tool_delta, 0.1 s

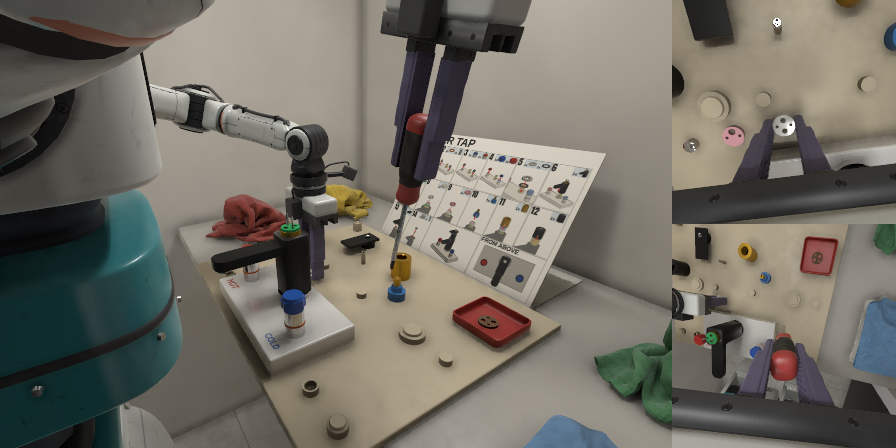R 85 80 389, -11 98 18, 52 21 -83, 29. L -54 352 645, 0 100 0, 53 0 -85, 30. Base. Camera 382, -1 36 93, 100 2 0

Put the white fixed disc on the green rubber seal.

R500500500500500500472 L501500487500500500493 B500500500
